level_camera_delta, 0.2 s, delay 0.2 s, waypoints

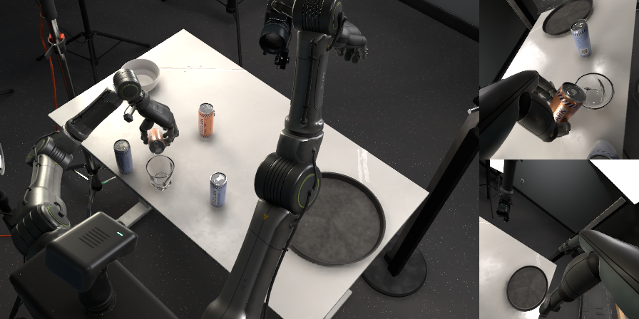R 236 839 904, 0 100 0, 67 0 74, 114, tips 18 -13 147, 25 124 148, 5 125 149, -15 125 145, -33 123 122. L -200 1417 1142, -19 98 -6, -98 -19 -6, 42, tips 18 -25 148, 25 -83 149, 5 -87 149, -15 -84 145, -33 -83 130. Camera 1534, 4 80 60, 100 -5 0

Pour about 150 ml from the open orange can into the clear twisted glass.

R500500500500500500500 L499497501513500502485t499480496i500511497m500505499r500503499l500500500
